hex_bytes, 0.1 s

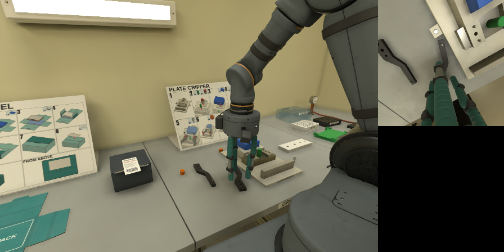R 143 337 489, 0 100 -1, 81 0 59, 47. Base. Camera 1222, -1 34 94, 100 4 0

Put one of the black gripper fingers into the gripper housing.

8097FF850800800800B60800800800
